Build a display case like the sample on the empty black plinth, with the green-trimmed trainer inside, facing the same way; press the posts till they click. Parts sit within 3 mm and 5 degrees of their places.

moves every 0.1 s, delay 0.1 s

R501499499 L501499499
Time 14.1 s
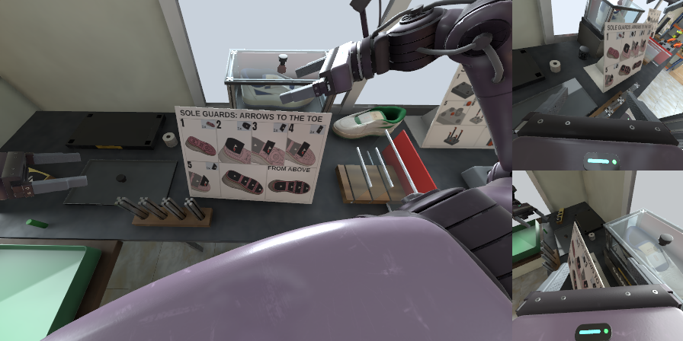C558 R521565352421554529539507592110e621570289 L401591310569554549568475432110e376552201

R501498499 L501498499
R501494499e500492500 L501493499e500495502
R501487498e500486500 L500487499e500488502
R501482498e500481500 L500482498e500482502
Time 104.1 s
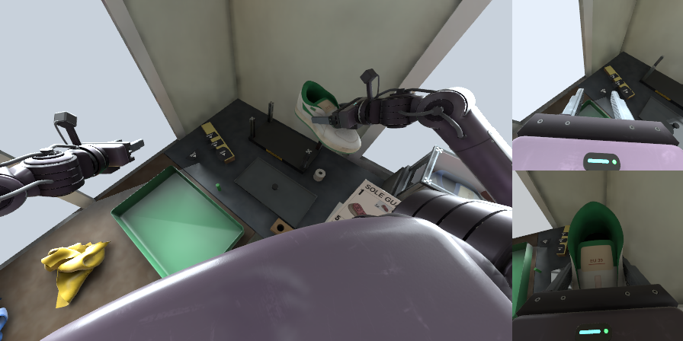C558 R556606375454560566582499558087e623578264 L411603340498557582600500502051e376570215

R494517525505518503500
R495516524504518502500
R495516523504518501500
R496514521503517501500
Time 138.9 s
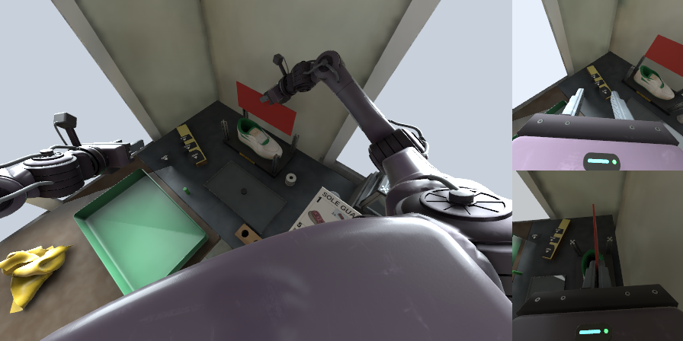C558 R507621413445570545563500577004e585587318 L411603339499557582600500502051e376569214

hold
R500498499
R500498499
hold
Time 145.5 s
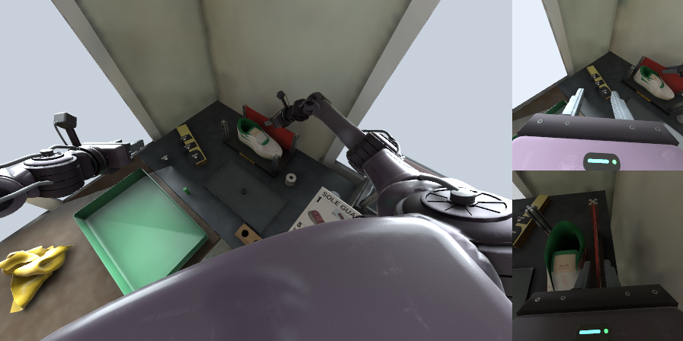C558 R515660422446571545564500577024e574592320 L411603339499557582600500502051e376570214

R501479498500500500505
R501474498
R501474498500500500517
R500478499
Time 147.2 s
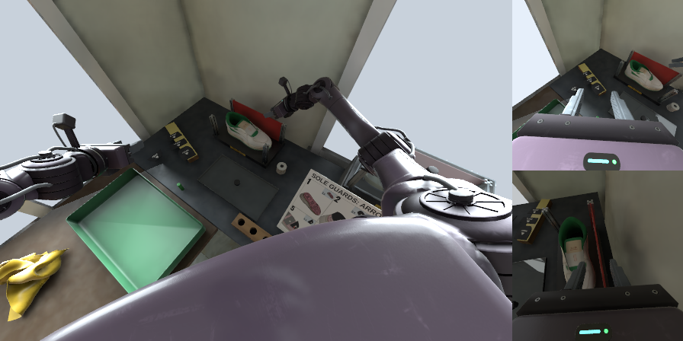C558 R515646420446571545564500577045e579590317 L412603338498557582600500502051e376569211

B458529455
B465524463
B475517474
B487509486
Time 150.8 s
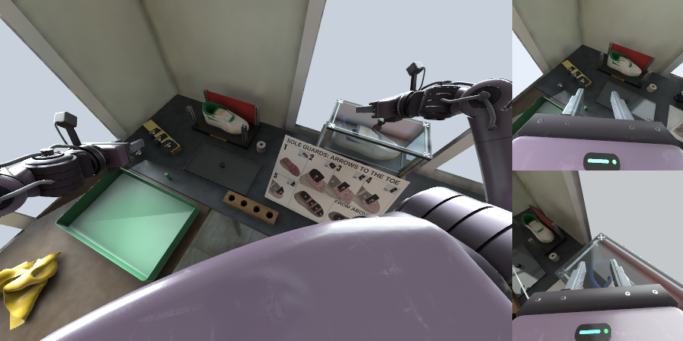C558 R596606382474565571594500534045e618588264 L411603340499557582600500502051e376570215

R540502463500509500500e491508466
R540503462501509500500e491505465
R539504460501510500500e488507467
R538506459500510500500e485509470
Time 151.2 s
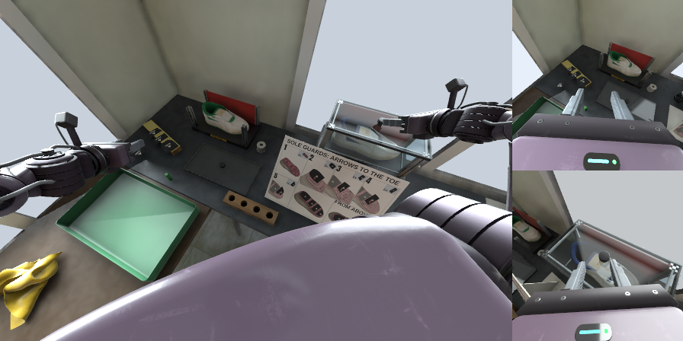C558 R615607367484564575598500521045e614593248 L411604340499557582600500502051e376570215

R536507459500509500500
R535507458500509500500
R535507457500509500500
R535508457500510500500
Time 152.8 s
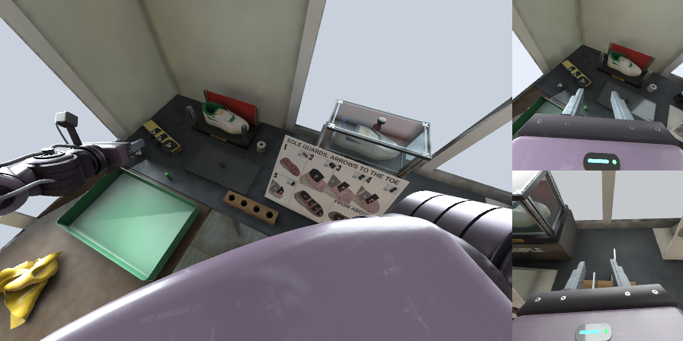C558 R667640295526564572594500466045e583601214 L411604340499557582600500502051e376570216

R511516476500506500500
R507510484499504500500
R503505491
R501503495500501500500
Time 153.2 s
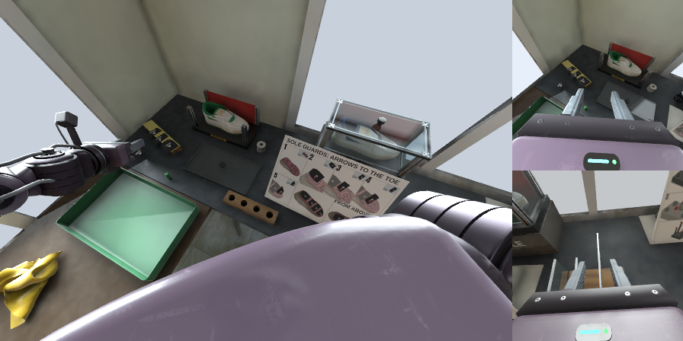C558 R673648285532564570591500459045e581600213 L411603341499557582600500502051e376570216

R501501498
hold
hold
hold
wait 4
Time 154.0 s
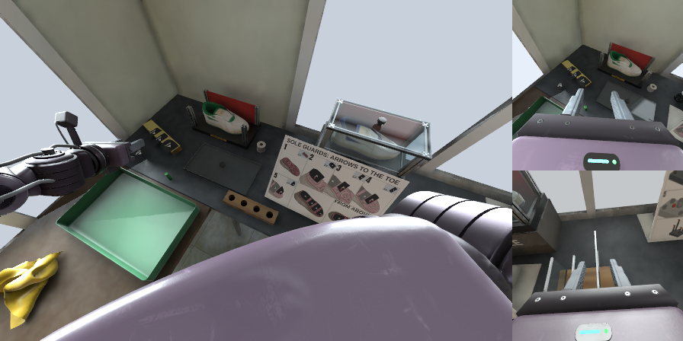C558 R673649283532564569591500458045e581600212 L411603340499557582600500502051e376570216

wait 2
R499501500
hold
R500500499
hold
R500500499500500500487
R498507497498500501500
R495518493495500502478
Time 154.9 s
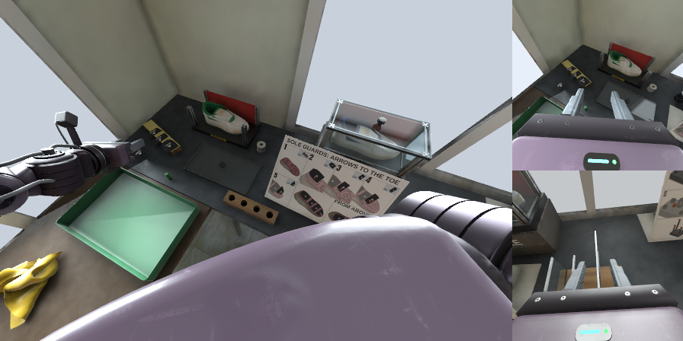C558 R673649284532564569591500458045e581601212 L411603340499557582600500502051e376570216

R495524491494500502500e499502502
R496525493496500502491e500504504
R497523496498500502500e500504505
R499520498
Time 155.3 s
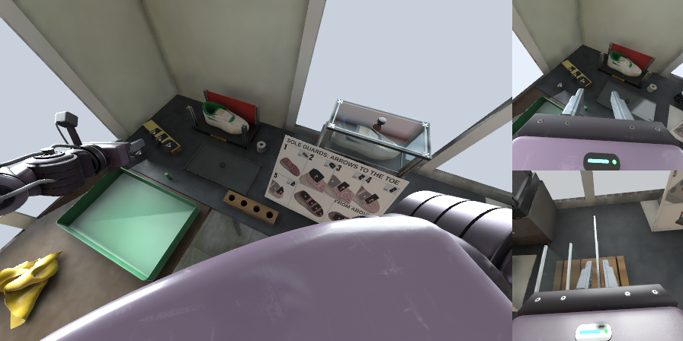C558 R671658281530570565591500458018e580601213 L411604340499557582600500502051e376570216

R500514499
R501508499
R500504500
R500501500500500500503
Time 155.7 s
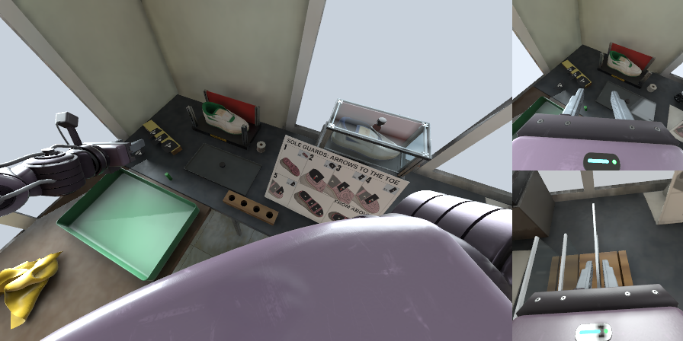C558 R671665281530571564591500458018e581603215 L411604340499557582600500502051e376570216

hold
R500499499500500500482
hold
hold
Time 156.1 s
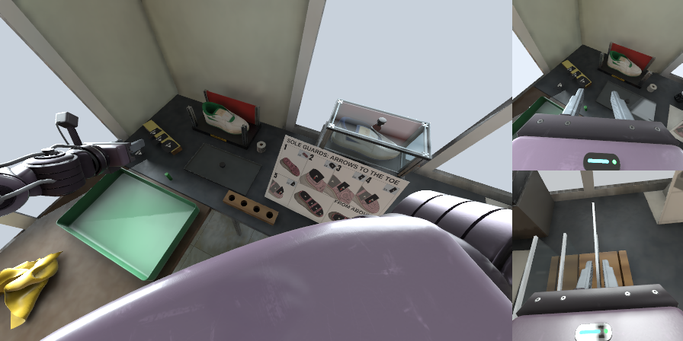C558 R671666281530571564591500458020e581603215 L411604340499557582600500502051e376570216

R500500499
hold
hold
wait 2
R500487499
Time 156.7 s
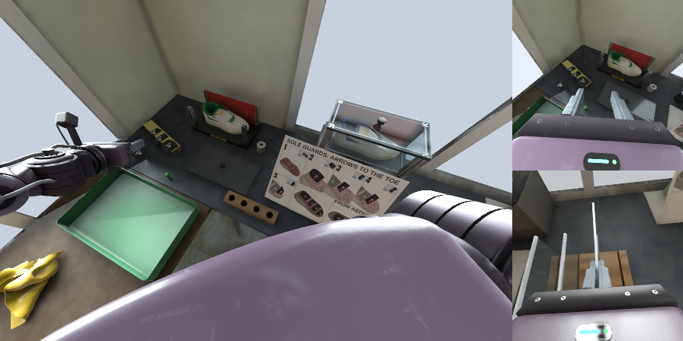C558 R671666281530571564591500458004e581603215 L411604340499557582600500502051e376570216

R500474499
R498466502e499495493
R496462506501499499500e499496494
R493456513502498499500e500495495
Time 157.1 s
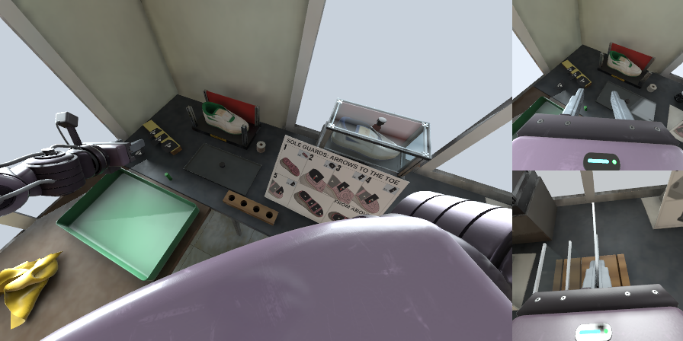C558 R670656281529571564591500458004e580601213 L411604340498557582600500502051e376570216

R490452519502497499500e502493496
R488451522503497499500e504494497
R487451524503496499500e507494498
R485453526503496499500
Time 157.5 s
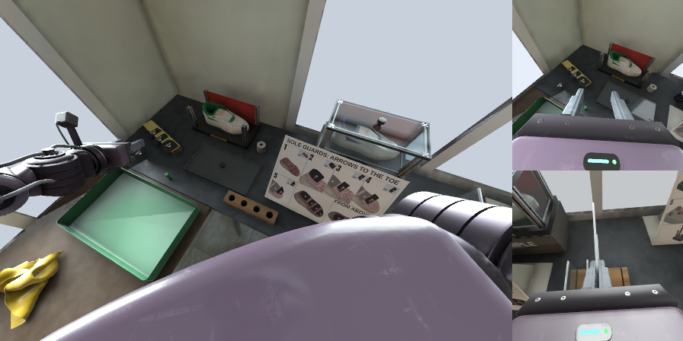C558 R666637289528569567592500461004e581598211 L411604340498557582600500502051e376570216

R483455528503495499500
R480456529504495499500
R480457529504495499500
R479457530504495499500e516496507
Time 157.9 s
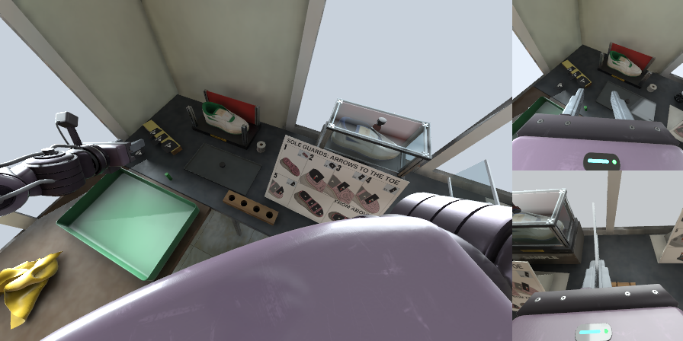C558 R659617301525565571594500467004e586595211 L411604340498557582600500502051e376570216

R479457530504495498500e518496510
R478457529504495498500e520494510
R476459529504494499500
R471467532504493499500
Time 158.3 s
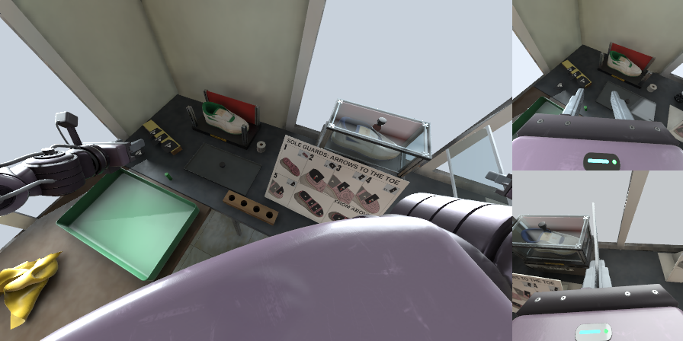C558 R649598315521561576597499474004e594593214 L411604340498557582600500502051e376570216

R466476535505493499500
R463480537506492499500
R461482537505492500500
R459483535505492500500
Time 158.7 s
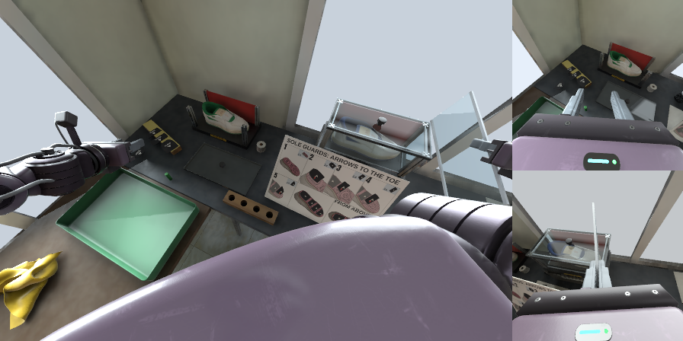C558 R634586330513556582599500485004e601591220 L411603340498557582600500502051e376570216

R457486533505491499500
R455490531505490499500
R453492530505490500500
R451494528505490501500
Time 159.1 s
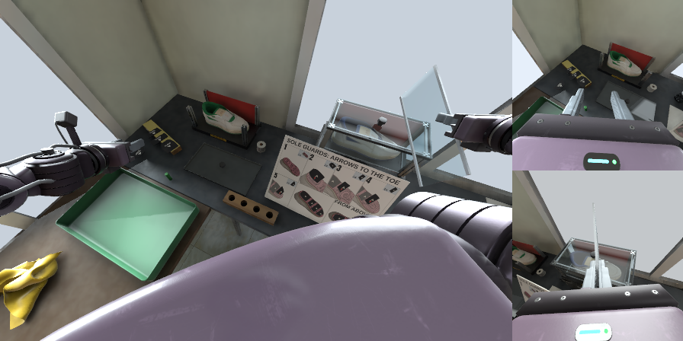C558 R616581346502550587600499498004e607591229 L411603340498557582600500502051e376570216

R451495526504490500500
R449495523504490500500
R447495521504490501500
R447496518503490501500
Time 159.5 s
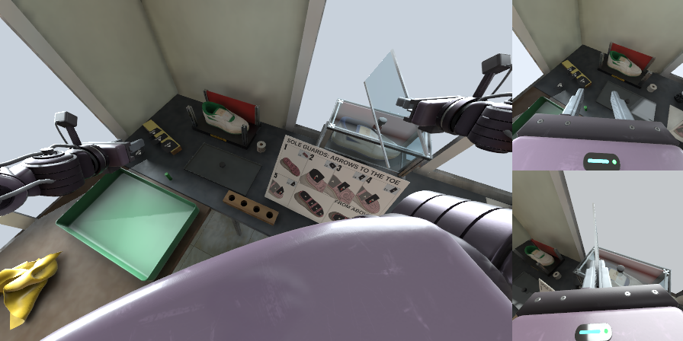C558 R594579358489545589599500513004e612592238 L411603340498557582600500502051e376570216

R446496515503489500500
R445497512503489501500
R444497509502489501500
R444497506501489500500
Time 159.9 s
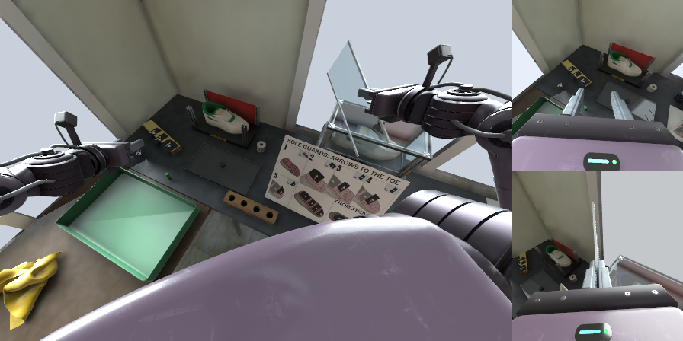C558 R570578365474541588596500528004e616590249 L411603340498557582600500502051e376570216

R444498502501489500500
R443499498501489501500
R445499495501490501500
R454504492500491500500
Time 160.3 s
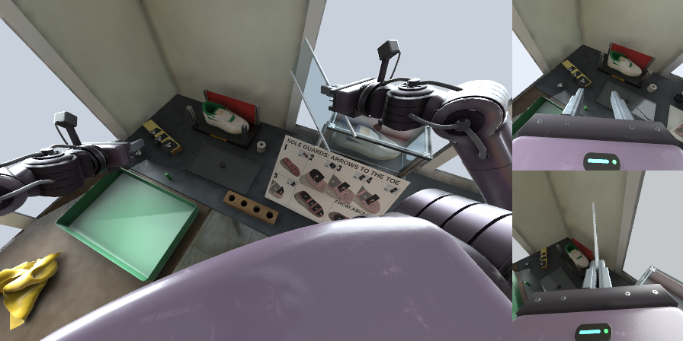C558 R545577367460540583590500544004e621583263 L411603340498557582600500502051e376570215

R464509491500493500500e495504521
R468512491500494500500e484528519
R466518488500493500500e474543513
R461527484499491499500e474541506
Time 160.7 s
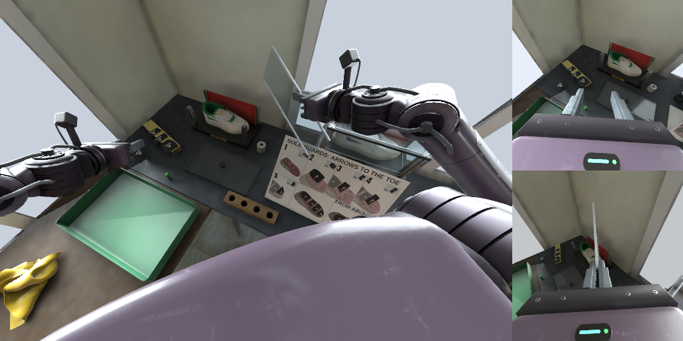C558 R527581364451540578585500553004e619585273 L411604340498557582600500502051e376570215

R461534482499491500500e481529494
R466540482499493500500
R471543480499494499500
R474544479499493499500
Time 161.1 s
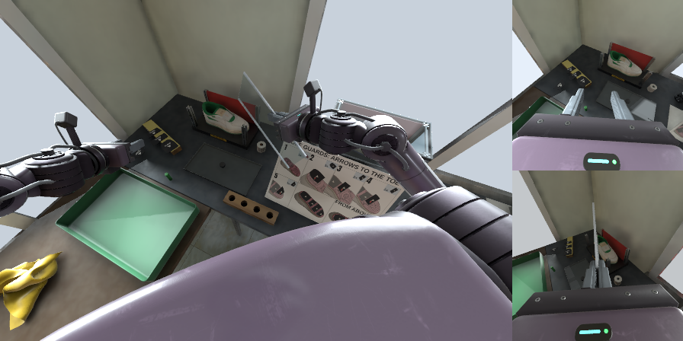C558 R511596357443541571578500563004e611599271 L411604340498557582600500502051e376570215

R476546477499493499500
R478546475499494499500
R479546474499494499500e488511477
R480545474498494499500e487510481
